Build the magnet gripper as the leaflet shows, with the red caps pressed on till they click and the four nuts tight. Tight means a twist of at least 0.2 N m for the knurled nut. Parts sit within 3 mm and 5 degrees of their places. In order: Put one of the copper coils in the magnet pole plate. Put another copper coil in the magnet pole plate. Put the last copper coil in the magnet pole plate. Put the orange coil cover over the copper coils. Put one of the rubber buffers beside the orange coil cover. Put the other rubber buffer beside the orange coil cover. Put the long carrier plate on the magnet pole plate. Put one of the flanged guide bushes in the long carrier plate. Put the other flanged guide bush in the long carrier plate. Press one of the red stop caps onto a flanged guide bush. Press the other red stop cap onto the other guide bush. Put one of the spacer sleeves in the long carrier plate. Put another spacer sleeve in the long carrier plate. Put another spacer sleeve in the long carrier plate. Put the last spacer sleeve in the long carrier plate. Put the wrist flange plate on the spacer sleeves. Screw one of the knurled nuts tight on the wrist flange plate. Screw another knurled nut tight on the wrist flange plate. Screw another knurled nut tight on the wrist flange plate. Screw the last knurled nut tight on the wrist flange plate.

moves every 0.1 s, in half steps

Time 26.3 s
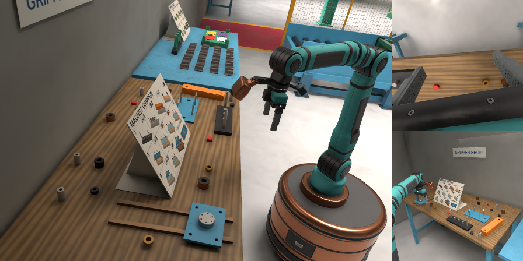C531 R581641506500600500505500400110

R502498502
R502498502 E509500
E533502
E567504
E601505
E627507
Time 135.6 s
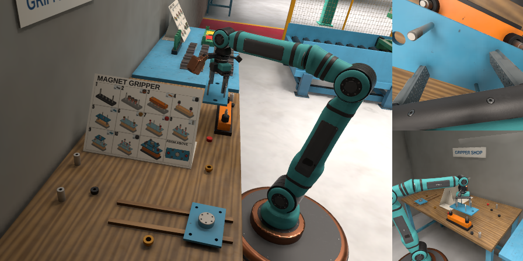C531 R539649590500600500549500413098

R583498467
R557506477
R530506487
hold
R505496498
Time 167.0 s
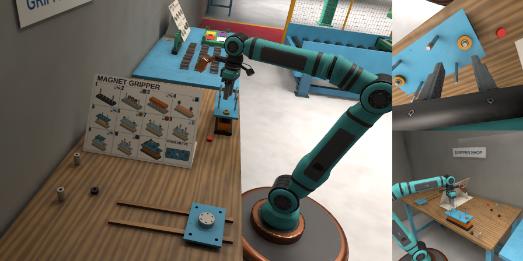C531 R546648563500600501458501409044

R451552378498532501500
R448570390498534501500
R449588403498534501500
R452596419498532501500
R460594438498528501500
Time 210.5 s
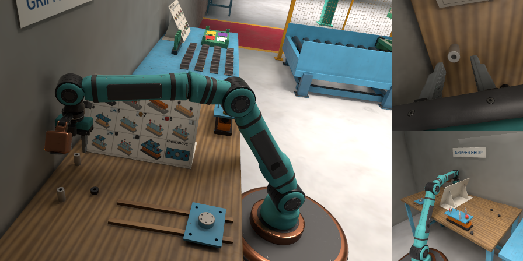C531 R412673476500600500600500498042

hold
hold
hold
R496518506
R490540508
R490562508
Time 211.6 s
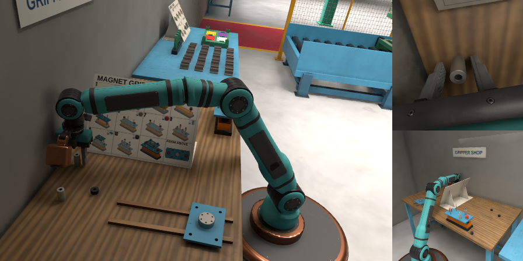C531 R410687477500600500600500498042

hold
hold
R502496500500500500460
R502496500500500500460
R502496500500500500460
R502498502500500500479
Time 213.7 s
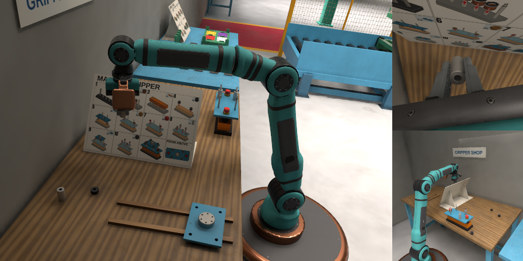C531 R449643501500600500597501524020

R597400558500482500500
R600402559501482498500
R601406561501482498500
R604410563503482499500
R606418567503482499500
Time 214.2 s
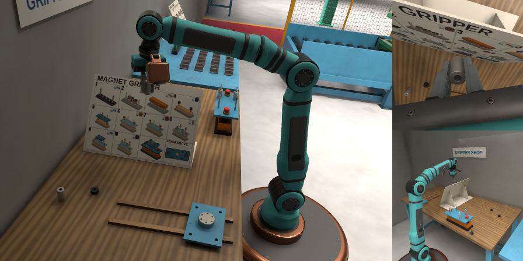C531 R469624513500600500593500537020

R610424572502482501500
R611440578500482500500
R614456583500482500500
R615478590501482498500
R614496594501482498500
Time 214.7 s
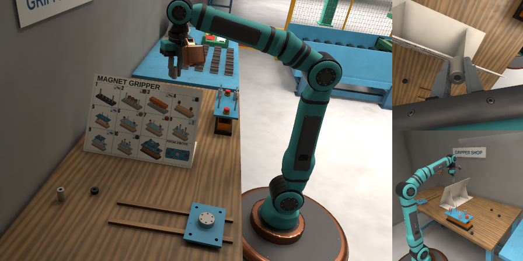C531 R491614529499600500587501549020

R612514595501482498500
R611526596501482498500
R607536596503482499500
R607542596503484499500
R604546596503484499500
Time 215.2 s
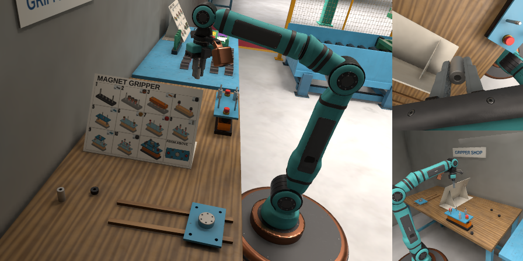C531 R513621549500600500580500560020

R605548596501484498500
R604548597501484498500
R601548594501484498500
R594546584503486500500
R581542572503488500500
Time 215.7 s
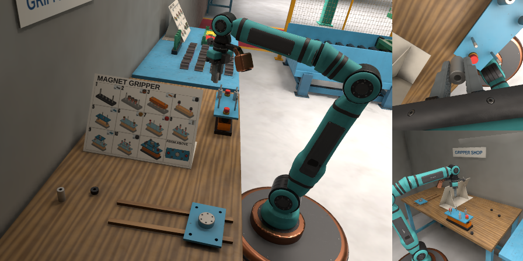C531 R533631568500600500573501569020

R557540550
R533538532501496499500
R514528514
R506516506
R504504501
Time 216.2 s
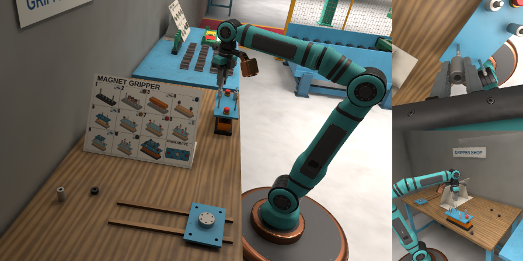C531 R539637573500600500571500571020

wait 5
R503498497
hold
hold
hold
hold
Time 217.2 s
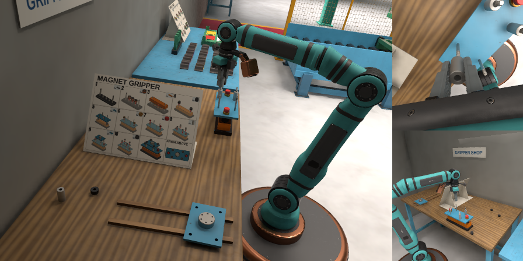C531 R539637573500600500571500570020

R506522497
R507542496
R508554494
R506548497
R503546497
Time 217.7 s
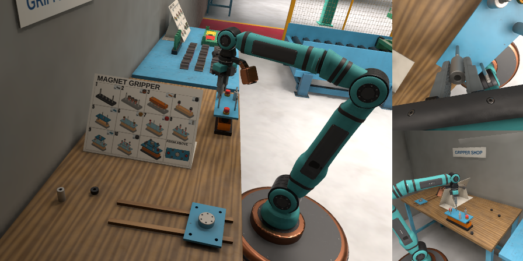C531 R540645572500600500571500570020

R501550499
R501564499
R503576500
R503576500
R503566500
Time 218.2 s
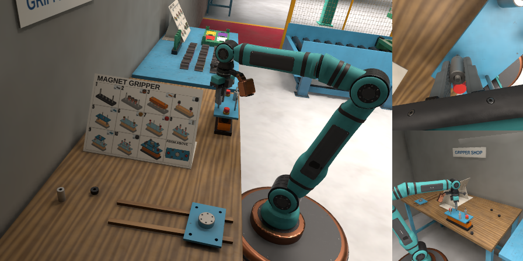C531 R540659572500600500571500570020

R503542500
hold
hold
hold
R501502499500500500522
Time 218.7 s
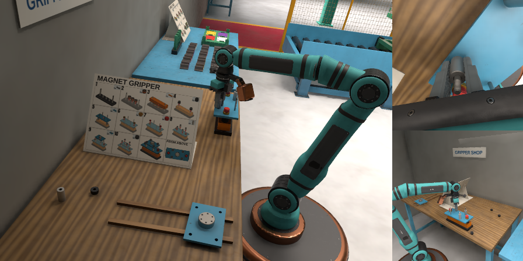C531 R540663572500600500571500570022

hold
hold
hold
R501482501
R501458501
R500422500
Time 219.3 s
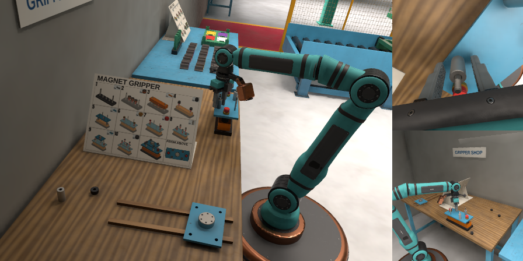C531 R540662572500600500571500570042

R496392496
R482374490
R460370480500502500500
R438380469500504500500
R419394457
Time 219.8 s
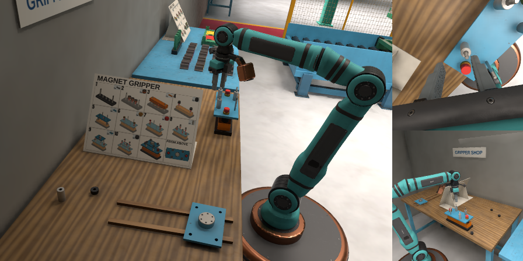C531 R535638570500600500572500570042

R407410443500504500500
R400424431500504500500
R396436421499506501500
R397446411
R400454402499504501500
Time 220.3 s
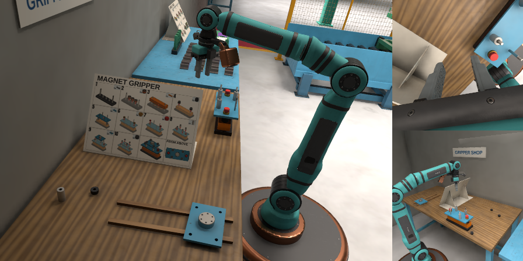C531 R514623556500600501574499567042

R403464396
R405472390499502501500
R407480388499502501500
R409488385499502501500
R410498381499502502500
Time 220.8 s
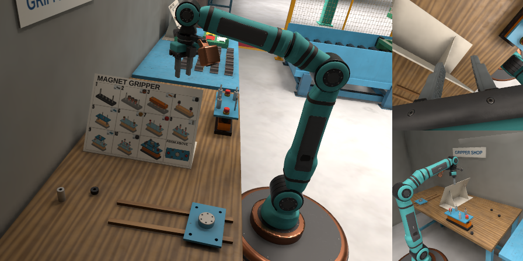C531 R495617535500600501575499566042

R414506380
R413514380
R416522380
R417530381499502502500
R419538383
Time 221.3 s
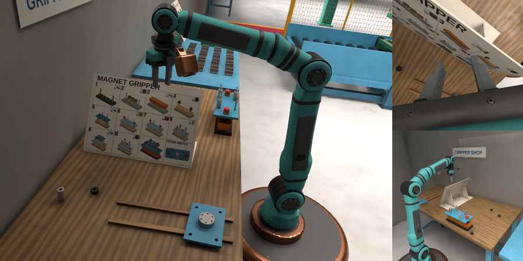C531 R477620511500600501576499565042

R420542384
R421550386
R421554389
R422558390
R423560393
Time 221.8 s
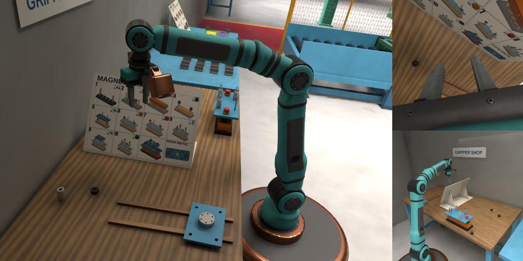C531 R460630488500600501576499564042

R423562393
R424564394
R423564396
R424564397
R423566399
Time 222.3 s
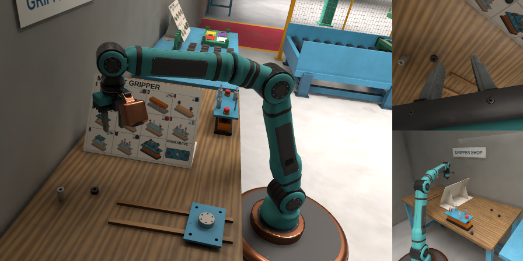C531 R444643466500600501576500564042

R422566400
R420566402498502499500
R418566402
R418566405
R418566404499500502500
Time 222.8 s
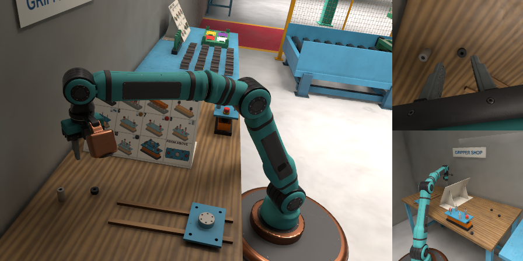C531 R427658446501600501577499564042

R422564412
R431560423
R449554442499502502500
R470548467
R487536487
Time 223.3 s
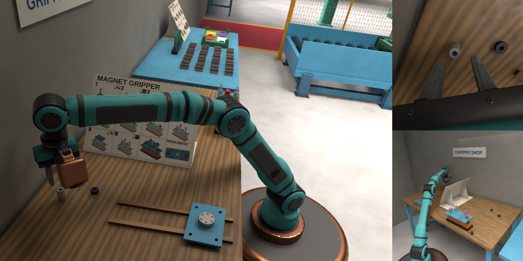C531 R414670431500600501578499563042

R497520497
hold
hold
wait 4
R502496504
hold
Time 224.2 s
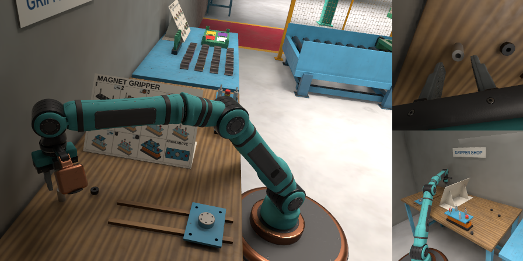C531 R413673430500600500578500563042

hold
R501518508
R500540513
R498560512
R499562507
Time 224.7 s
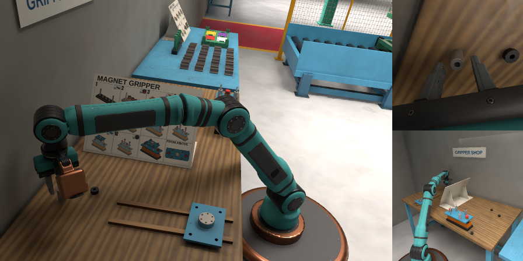C531 R413680432500600500578500563042

R502552504
R503540503
hold
R502510501
hold
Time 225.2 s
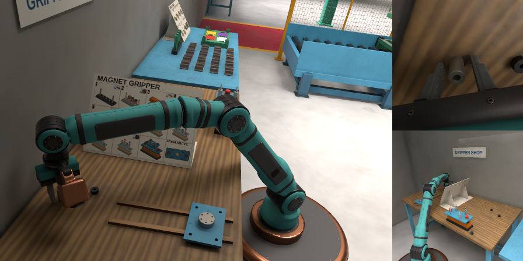C531 R413687432500600500578500563042

hold
hold
hold
R502496504500500500460
R502496504500500500460
R502496504500500500470
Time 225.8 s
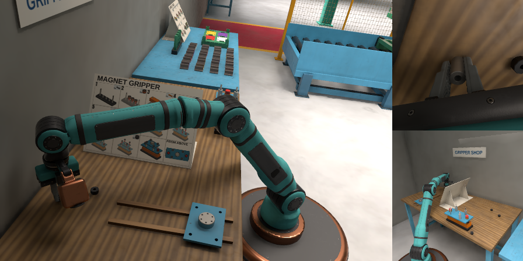C531 R413687432500600500578500563021

R502496501
R503488503
R506474505
R517462517
R539452534
R561446555
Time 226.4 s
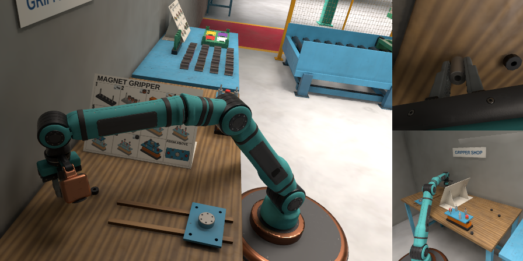C531 R415683434500600500578500563021

R581438571
R591432581
R597428587
R596426588
R596424588
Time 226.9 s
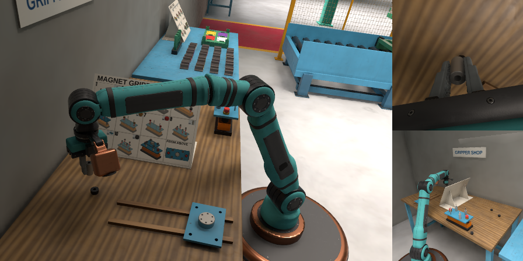C531 R433670449500600500578500563021

R594422587
R596420585
R594418584
R593416586
R591414584
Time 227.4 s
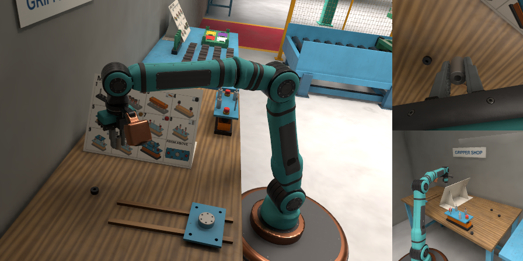C531 R452654467500600500578500563021

R591414584
R591414584
R591416584
R590416586
R591418587
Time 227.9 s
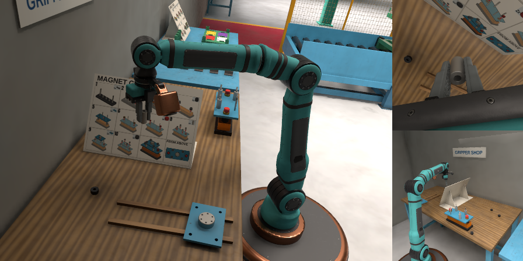C531 R470637484500600500578500563021

R591422587
R595426590
R596430591
R599436594
R600444596
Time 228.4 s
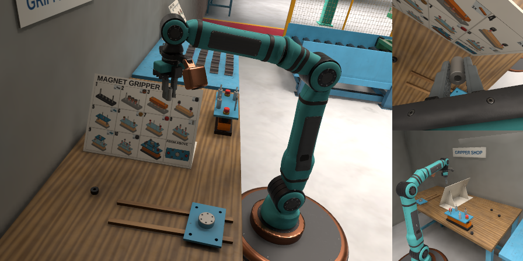C531 R489623502500600500578500563021

R601452598
R603460599
R604468600
R604478603
R604488603
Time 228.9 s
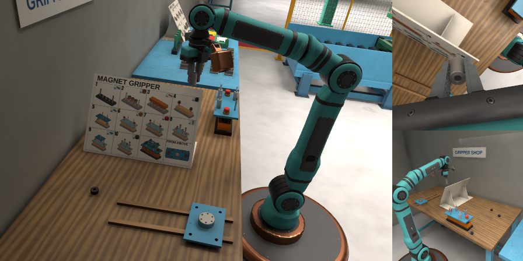C531 R509615522500600500578501563021

R605500606
R604510603
R604520603
R603528602
R600536602
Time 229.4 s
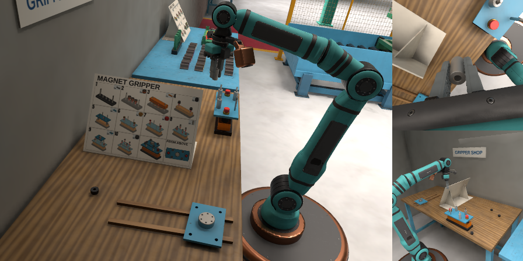C531 R530617543500600499577501563021

R598544601
R597550600
R597554597
R590556592
R581554581
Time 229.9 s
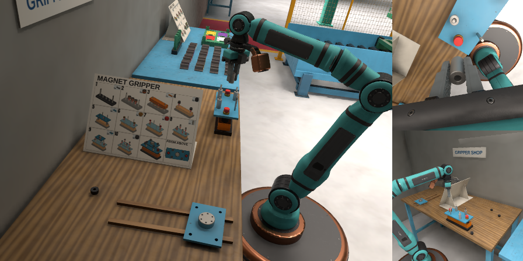C531 R550627563499600499577501563021

R562550563
R541546541
R521536522
R508522509
hold
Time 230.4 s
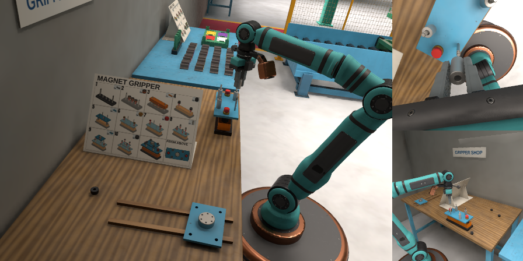C531 R558636571500600500578500563021

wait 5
R501500498
hold
hold
hold
R507520498
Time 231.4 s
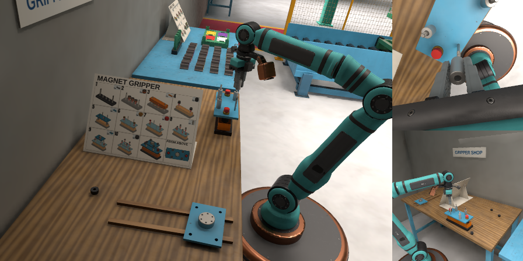C531 R558637571500600500578500563021

R509542495
R509552495
R505550497
R504546498
R503550500
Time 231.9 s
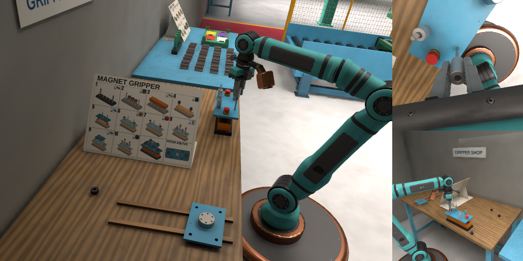C531 R559647571500600500578500563021

R503564500
R502576501
R502578501
R502566501
R503542500
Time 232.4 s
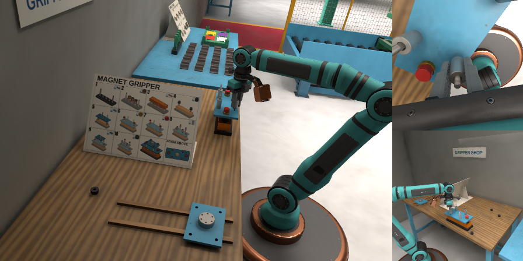C531 R559662571500600500578500563021

hold
R501506498
hold
hold
R502500501500500500515
R502500501500500500512
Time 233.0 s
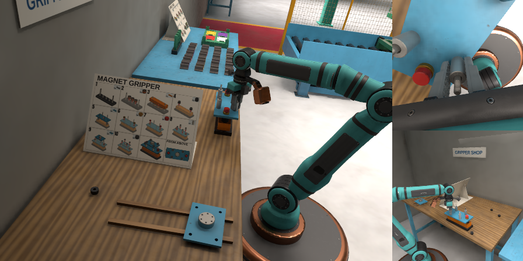C531 R559663571500600500578500563033

hold
hold
R503484500
R501458498
R500424497
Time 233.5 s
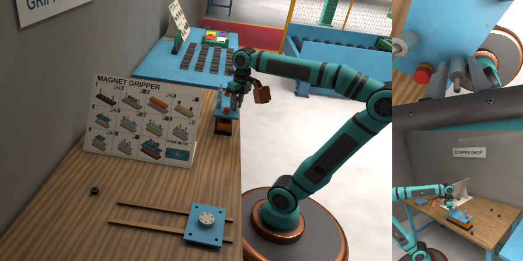C531 R559661571500600500578500563033

R499392492
R497378475500502500500
R493380445500504500500
R487402415500508500500
R480432390500510500500
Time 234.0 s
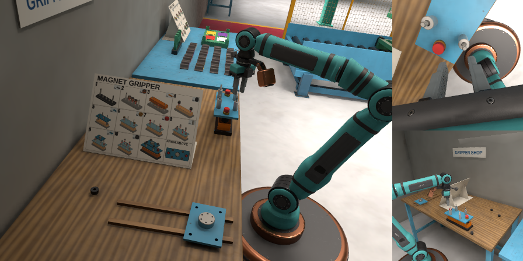C531 R557639563500600501579499561033

R477460376499514502500
R477484370499514502500
R477500368497514500500
R478514366497512501500
R476522365497512501500
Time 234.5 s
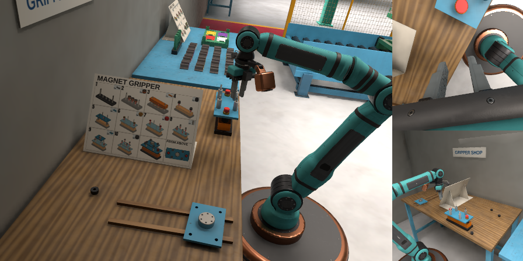C531 R552635538500600501585499553033

R476528362497512501500
R476534362497514501500
R475538360497514501500
R474540360497514501500
R476542361497514501500
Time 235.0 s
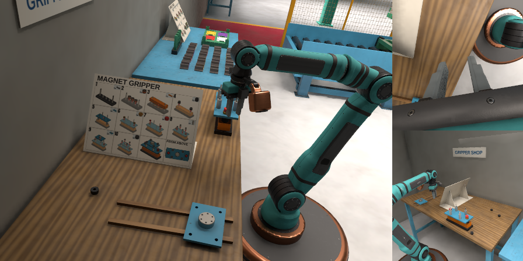C531 R547642510500600502589499545033

R476544361497514501500
R475544360497514501500
R475544360497516501500
R475542359496516500500
R474540360496516500500
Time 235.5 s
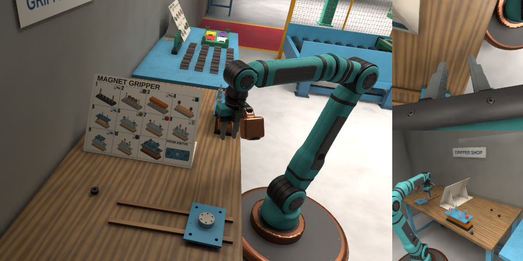C531 R542651482500600502594499535033

R473540360497516501500
R474540360497516501500
R473540359497516501500
R474538361498516501500
R473538360498516499500
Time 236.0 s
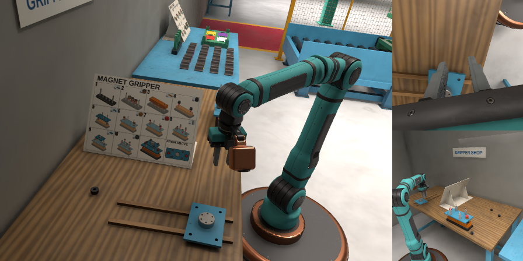C531 R536659454500600501597500524033

R472538360498516500500
R471538361498516500500
R471538364498516502500
R476534378498514502500
R480532398498512502500
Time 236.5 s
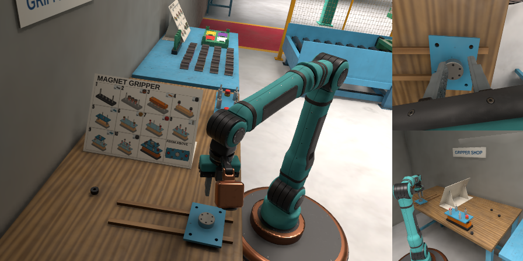C531 R530667426500600501599500512033

R486532432498508500500
R492532461
R498524484498502500500
hold
hold
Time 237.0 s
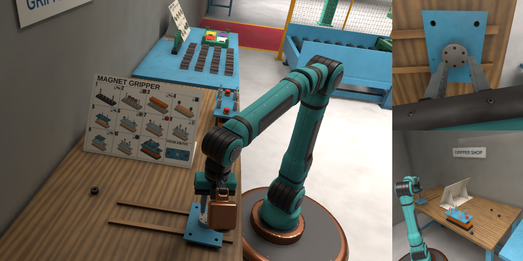C531 R527672417500600501600500509033

hold
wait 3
R502496504
hold
hold
hold
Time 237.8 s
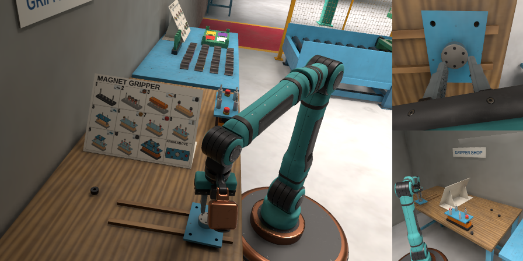C531 R528672417500600500600500509033

R502500502500500500537
R496514502
R492530501
R492544501
R496548500
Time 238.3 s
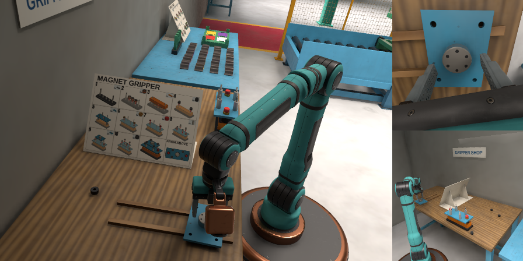C531 R526678417500600500600500509070

R500544502
R500536502
R500520502
hold
hold
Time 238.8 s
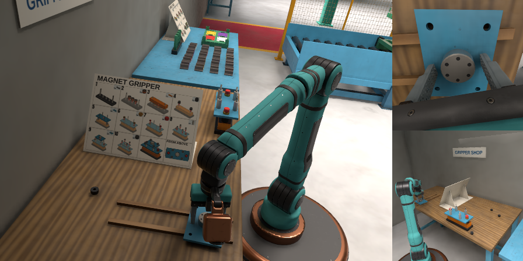C531 R526684417500600500600500509070

hold
R502498502500500500460
R502498502500500500460
R502498502500500500460
R502498502500500500490
R502496502500500500490
R504484504500500500490
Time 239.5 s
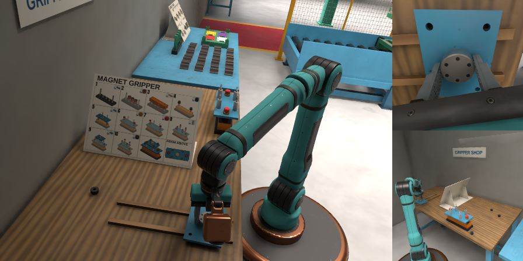C531 R526684417500600500600500509049

R505468512
R511450533
R517438560
R525426586
R531420607
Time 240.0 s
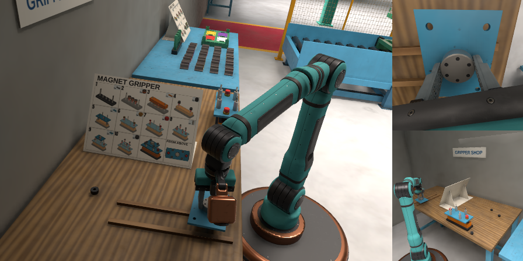C531 R529674426500600500600500509049

R534420619
R535422625
R535428627500498502500
R537432630
R536438634
